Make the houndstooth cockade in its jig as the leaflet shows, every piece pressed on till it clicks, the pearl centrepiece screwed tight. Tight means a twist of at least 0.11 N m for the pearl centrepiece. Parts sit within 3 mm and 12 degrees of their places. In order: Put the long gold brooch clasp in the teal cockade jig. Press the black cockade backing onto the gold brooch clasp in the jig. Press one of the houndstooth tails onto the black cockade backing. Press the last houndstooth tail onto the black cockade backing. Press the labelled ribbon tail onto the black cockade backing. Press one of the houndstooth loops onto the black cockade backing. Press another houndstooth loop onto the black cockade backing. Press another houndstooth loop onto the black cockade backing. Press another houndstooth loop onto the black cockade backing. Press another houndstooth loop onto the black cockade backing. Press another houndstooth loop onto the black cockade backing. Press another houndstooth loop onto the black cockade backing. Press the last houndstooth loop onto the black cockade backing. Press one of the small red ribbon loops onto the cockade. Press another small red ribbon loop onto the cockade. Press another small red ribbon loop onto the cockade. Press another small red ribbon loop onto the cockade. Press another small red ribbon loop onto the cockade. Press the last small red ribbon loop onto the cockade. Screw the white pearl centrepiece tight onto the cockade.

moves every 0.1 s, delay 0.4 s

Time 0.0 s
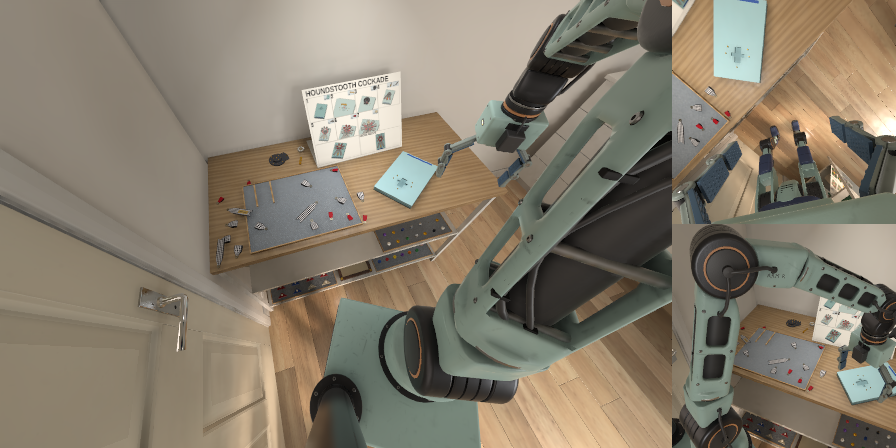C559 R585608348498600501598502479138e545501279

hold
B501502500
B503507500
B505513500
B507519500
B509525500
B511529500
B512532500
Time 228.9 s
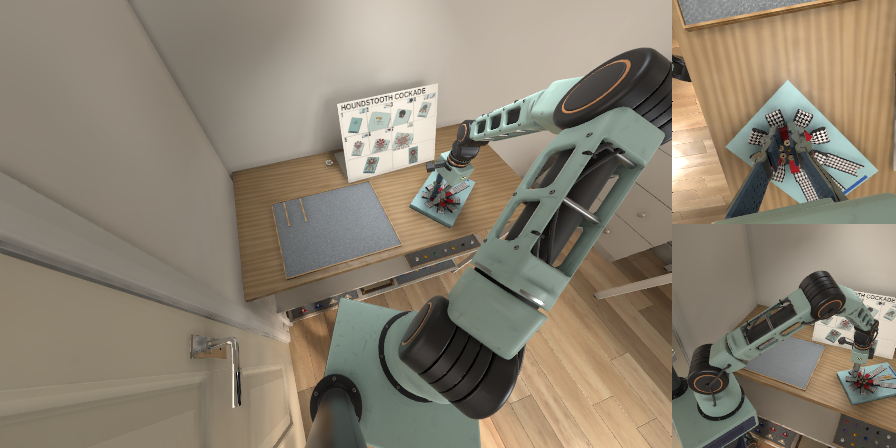C559 R593669382501600499460501592015e585541315

R500501500
R500499500
R500498500
hold
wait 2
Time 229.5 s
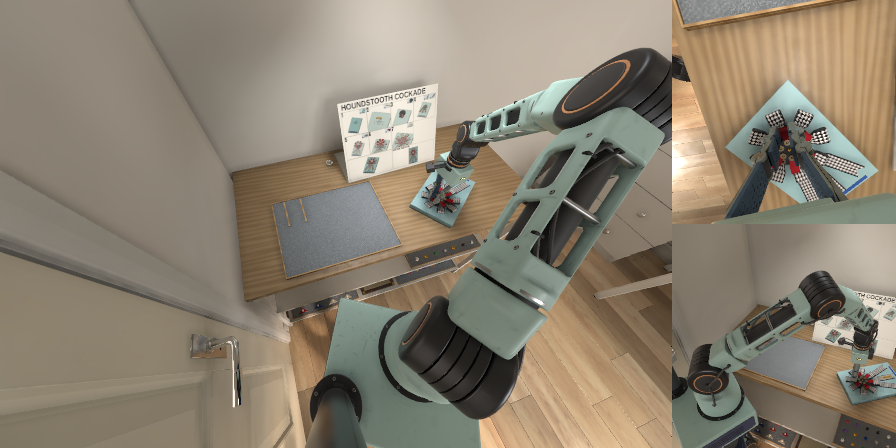C559 R593669382501600499460501592015e585541315

R500501499501500500500
R500502499502500501500
hold
R500501499500500501515
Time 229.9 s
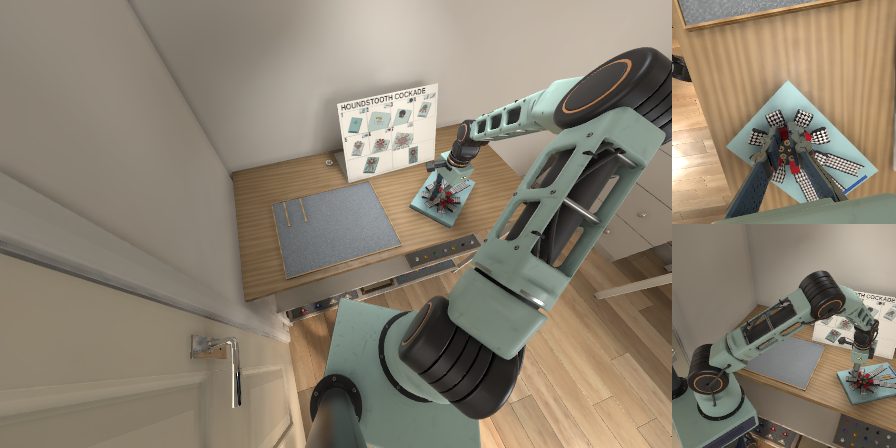C559 R593669382501600499460501592015e585540314

R500501500500500500507
hold
R500500500
hold
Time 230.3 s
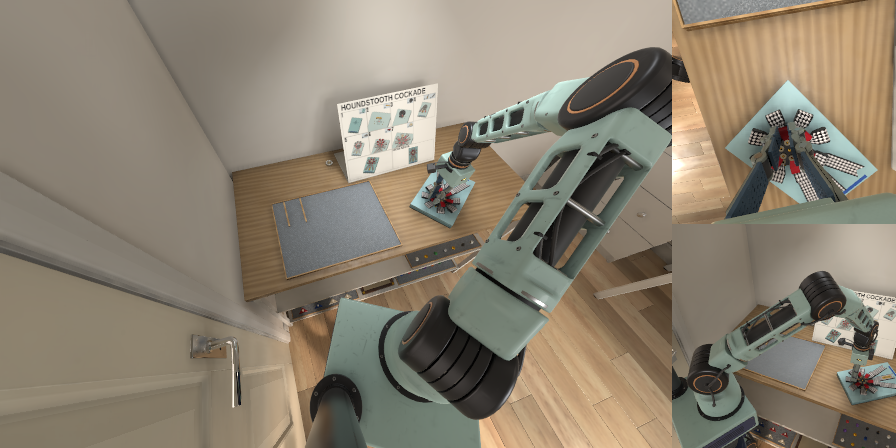C559 R593669381500600501460499592015e586540314

hold
R500497500
R500493500500500500503
R500486499
R498481496500500500512
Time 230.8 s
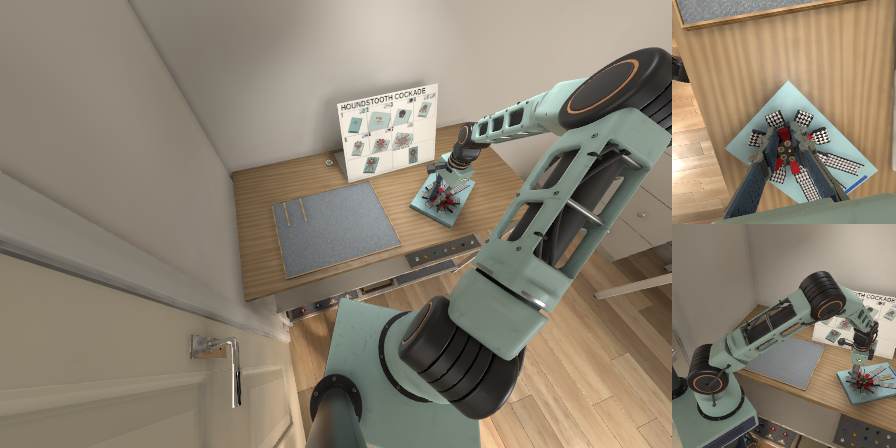C559 R593669381500600501460499592022e586540314

R491483488
R482490480500500500515
R471495472
R463498466
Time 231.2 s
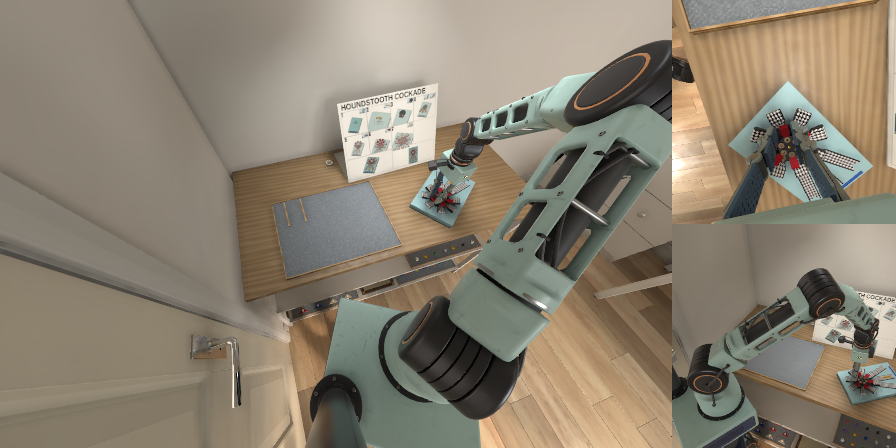C559 R593665381500600501460499592027e586538312

R459500467
R459501472499500501500
R459501478
R460499484
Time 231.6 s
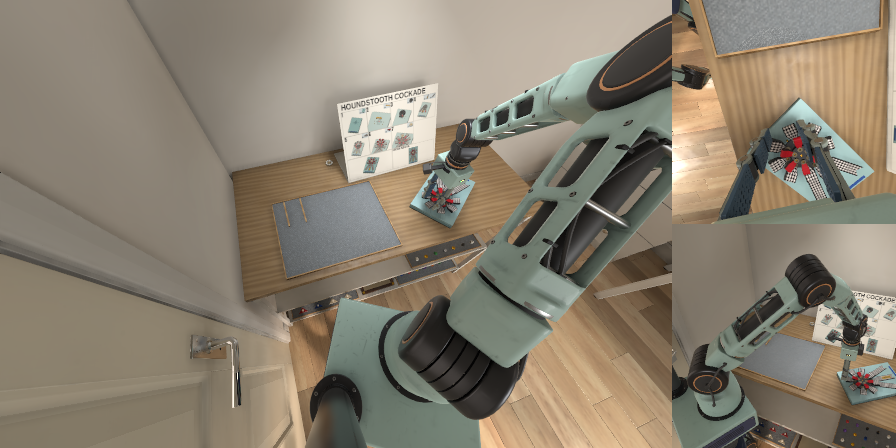C559 R583661371500600501460499592046e581529307

R458499490
R457499497
R457500504
R458500511
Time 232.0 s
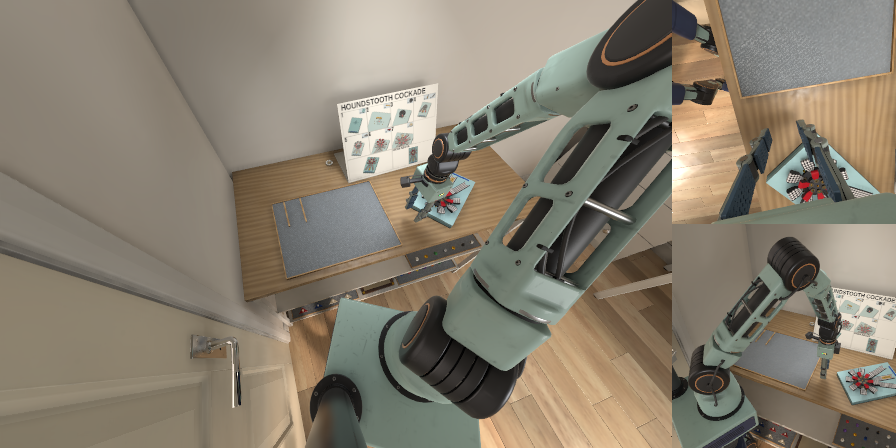C559 R567661360500600501460499592046e572521304

R458500519
R459500525
R460500532502498499500
R461499538504495497500
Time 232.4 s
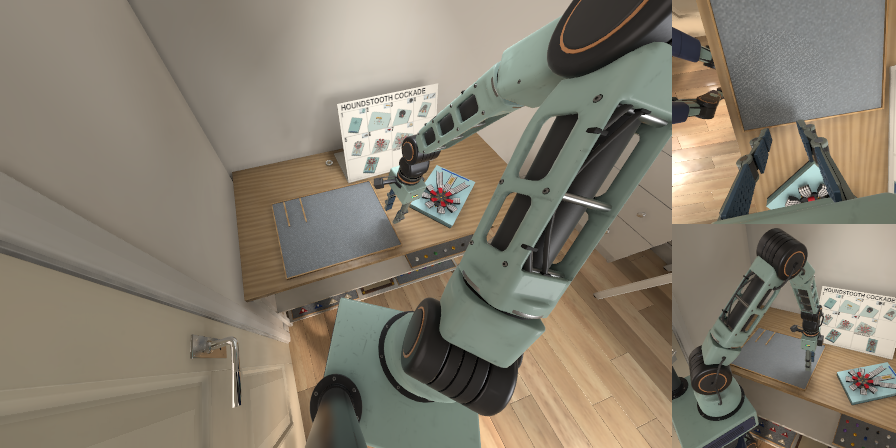C559 R546660359500600501460499592046e562518306

R459498546506491494500
R459498553509488492500
R458499561511485489500
R458499567512484488500
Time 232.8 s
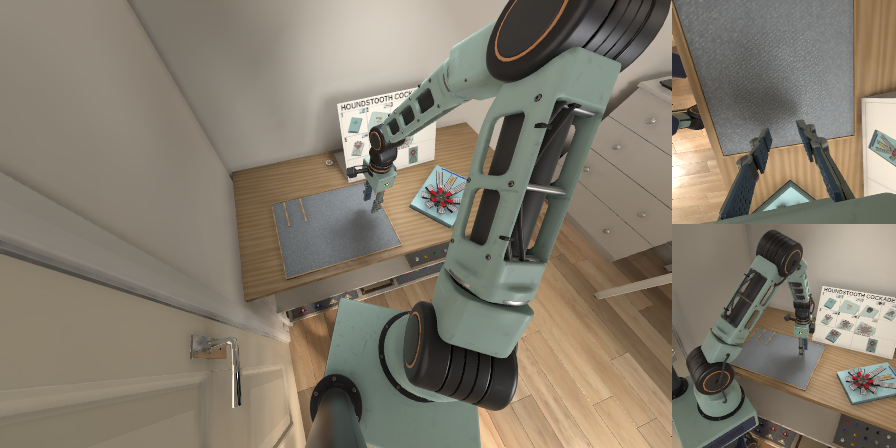C559 R528660371501600502458499591046e552522314

R459500573512484487500
R463502575511485486500
R468509570510486486500
R473515564510486486500
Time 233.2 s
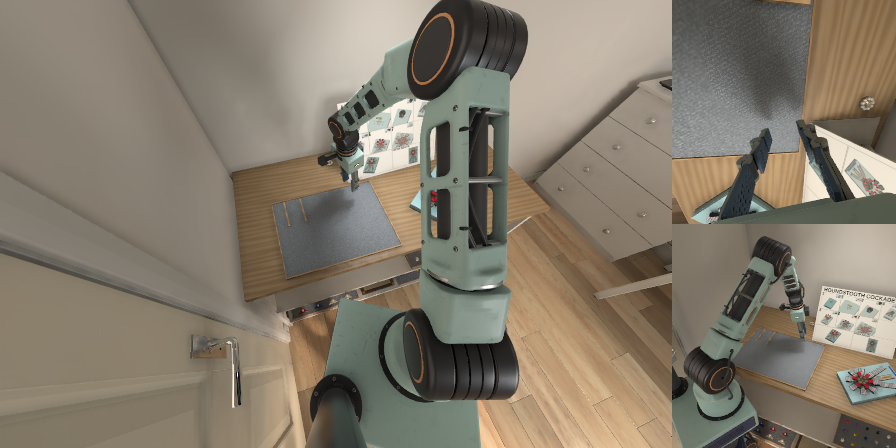C559 R509660396513598516441495580046e535531323

R483520546508489489500
R490523527506493493500
R497518514
R500512506503498499500
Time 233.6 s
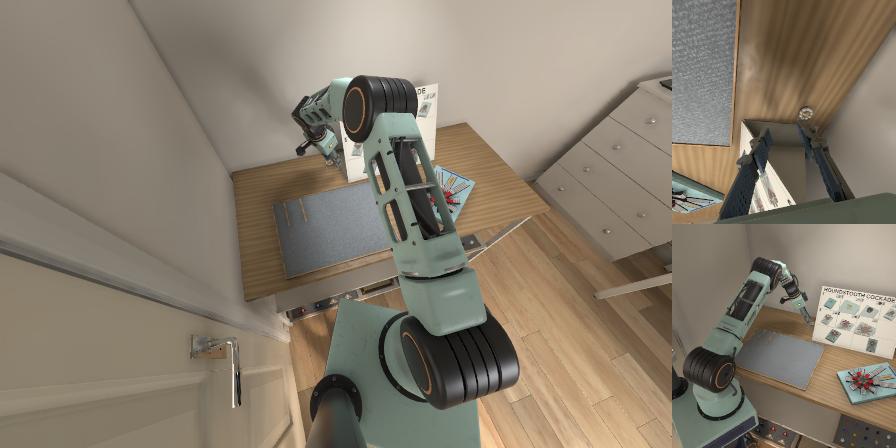C559 R494662426527591532424499565046e517553333

R502505502
hold
R501500501500500500500
hold
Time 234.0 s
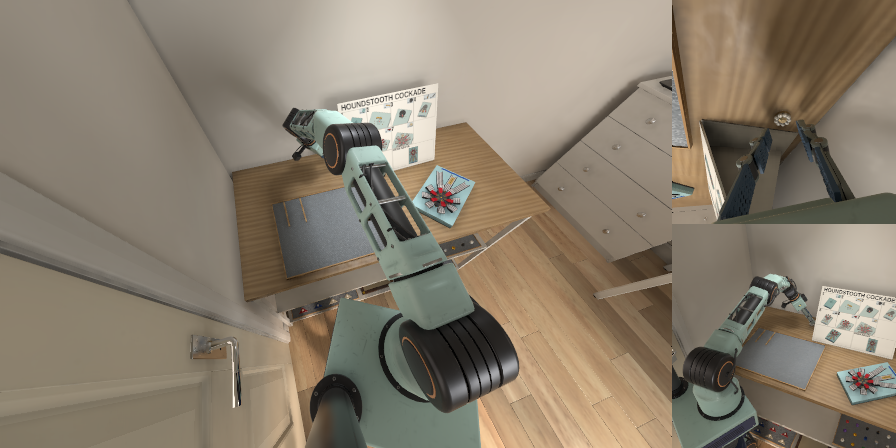C559 R490671437532586540419503559046e507574336

hold
hold
R501501501
R502503502
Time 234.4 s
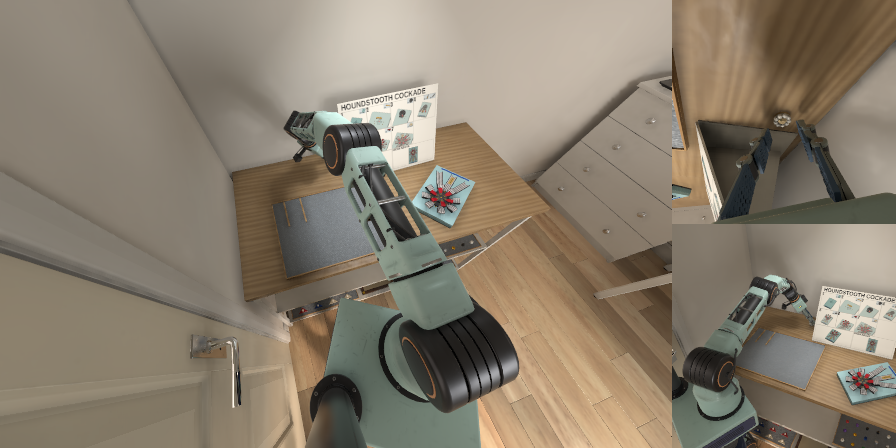C559 R490672437532585541419503558046e507575336

R502508502
R501511501
R501512500
R501509500
R500504500
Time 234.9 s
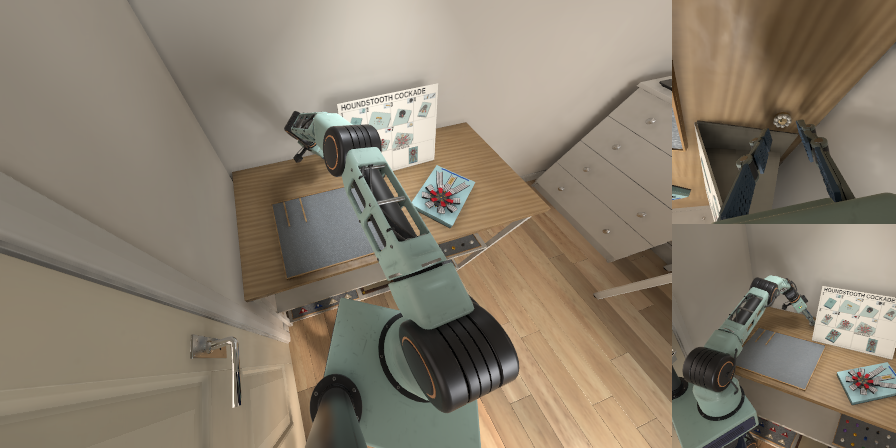C559 R490672437532585541419503558046e507576336

R500501500
R500501500500500500460
R500501500500500500460
R500500500500500500460
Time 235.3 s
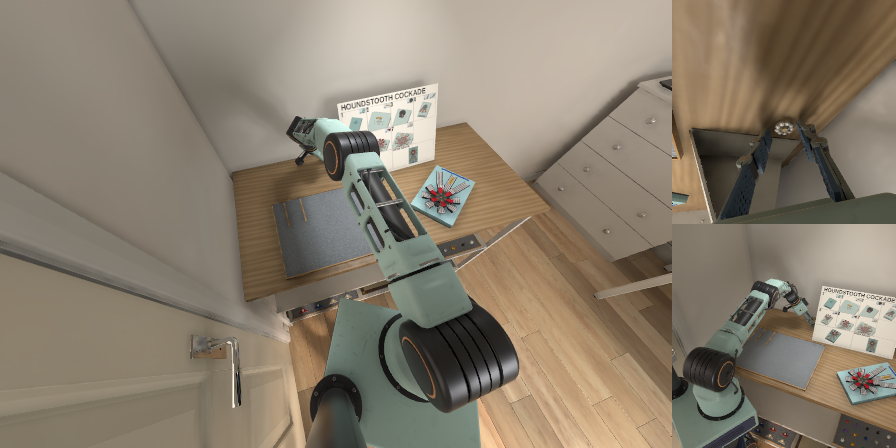C559 R491677437532585541419503558046e507579337

R500500500500500500463
hold
hold
R500499500
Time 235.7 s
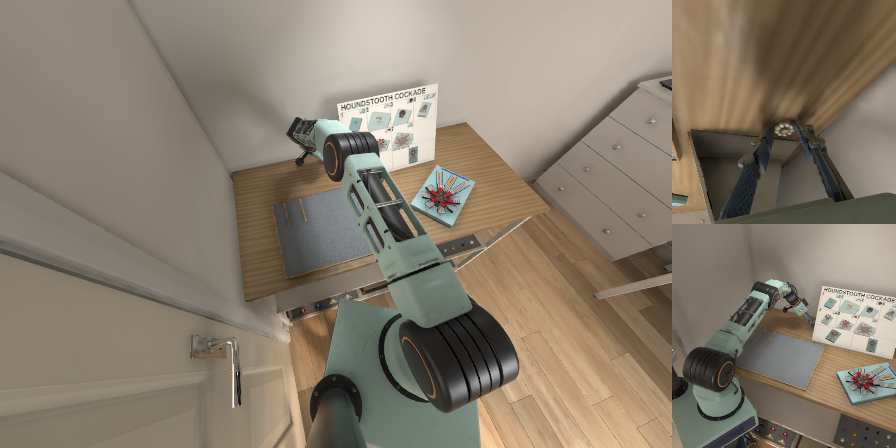C559 R491677438532585541419502558037e507580337

R500495500
R500491500
R500486500
R500485500
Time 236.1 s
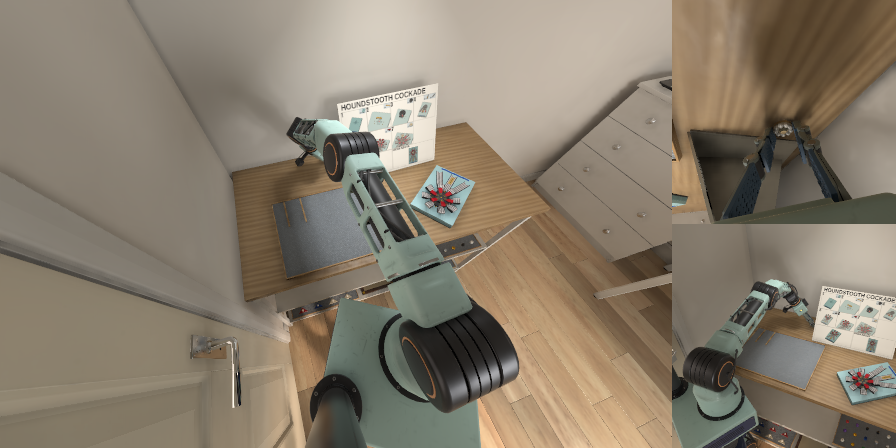C559 R491677438532585541419502558031e507580337

R500491500
R500497501
hold
R500500500
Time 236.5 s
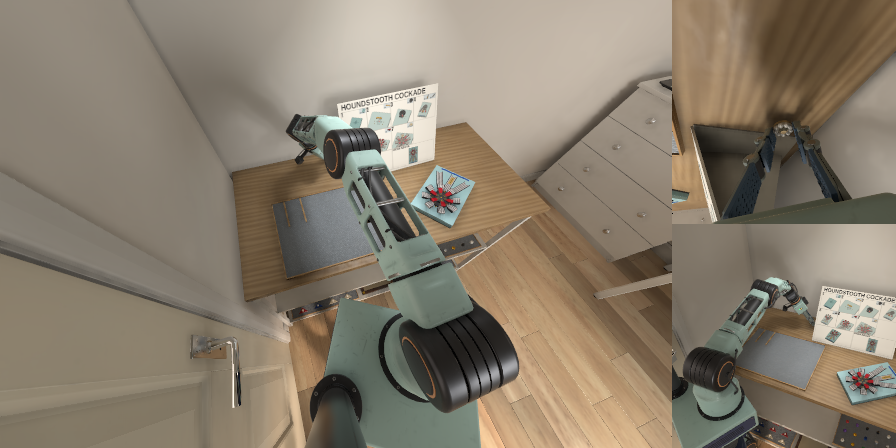C559 R491674438532585541419502558031e507577336

hold
hold
R500496498
R500492493
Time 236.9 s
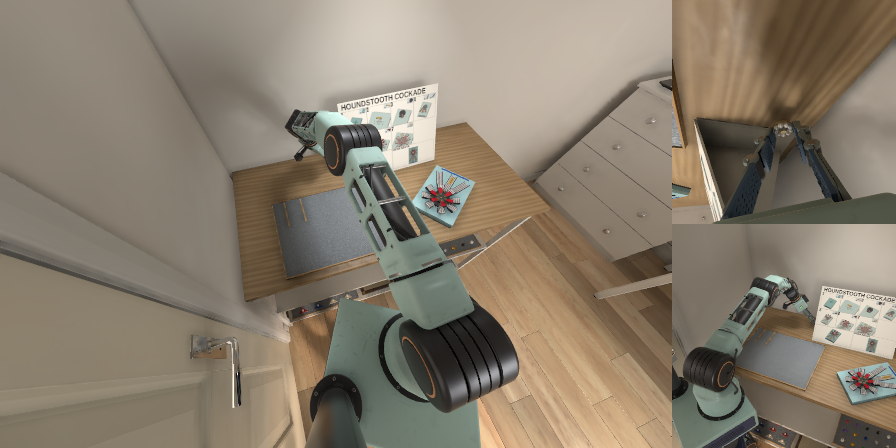C559 R491671438532585541419502558031e508575336

R499483479
R500477464
R502476447500501500500
R507483437499502499500
R512492436499502499500
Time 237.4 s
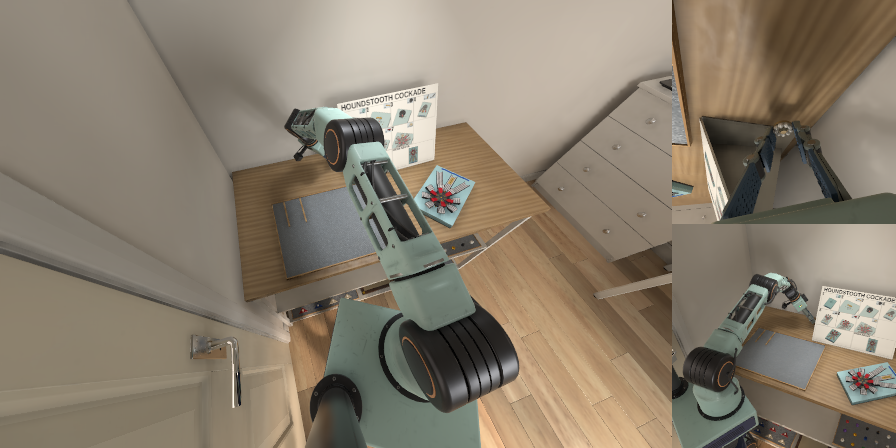C559 R491669435532585542419502558031e508572336

R517499441499502499500
R522502448499503499500
R526502456
R531502465499502499500
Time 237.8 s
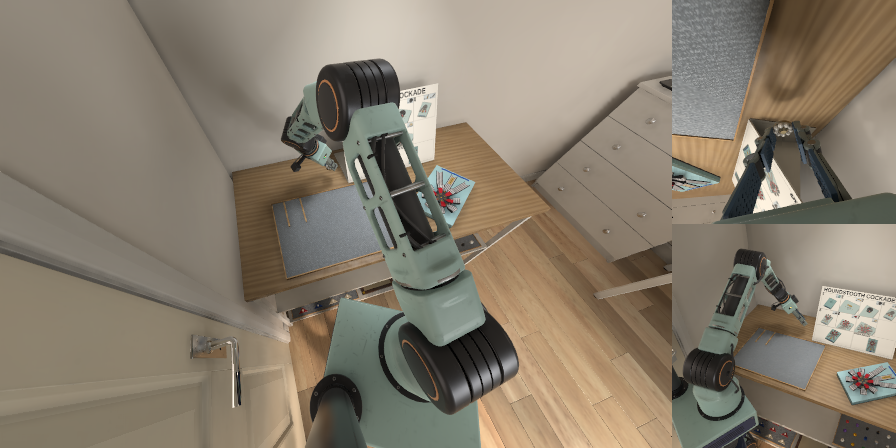C559 R493660412532585543419501558031e507545326

R536501473
R541501483499502500500
R545501492500502500500
R551501500
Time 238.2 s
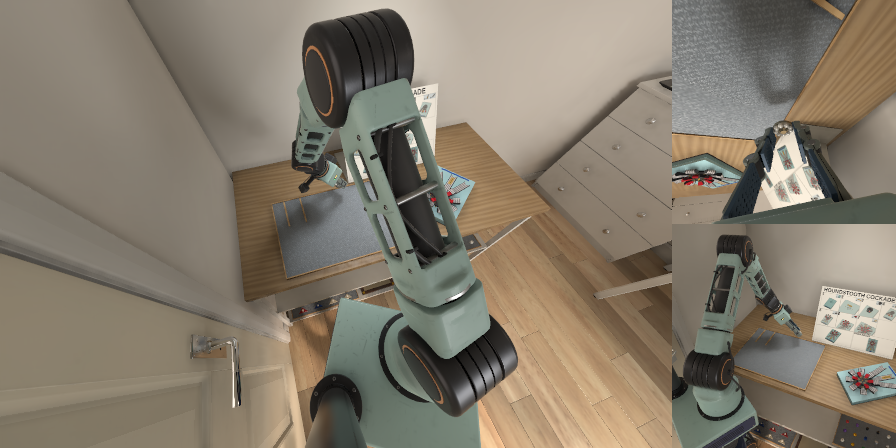C559 R503661390533584542420502560031e505531315

R556500507500501499500
R561502516500502499500
R563505522
R554514523500501500500
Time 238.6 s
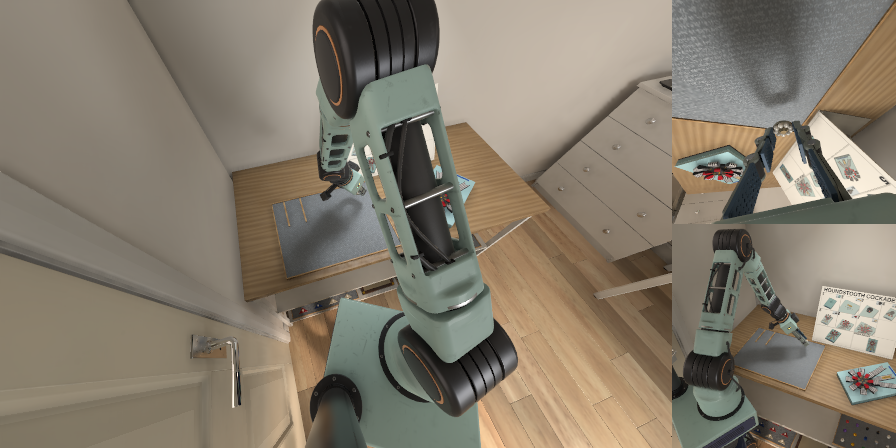C559 R522661384535584541422502562031e508526311

R543522520
R526526514
R511525508501500499500
R502520504
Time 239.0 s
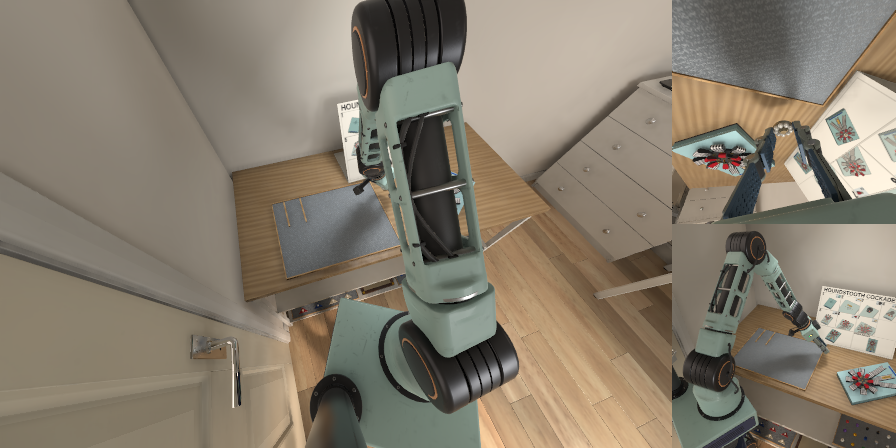C559 R545662390536584540423503564031e517527316

R498513502501500500500
R498508500
R500506499
R500504500
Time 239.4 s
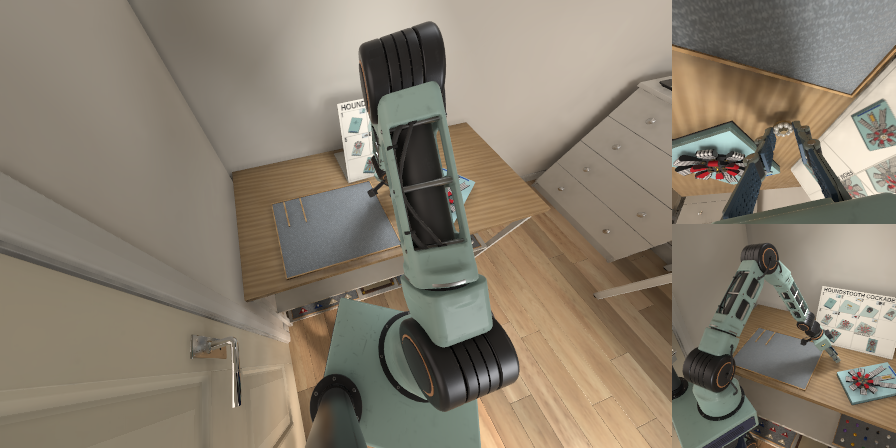C559 R559674396537584540423503564031e520538325

hold
hold
hold
R500500500500500500515
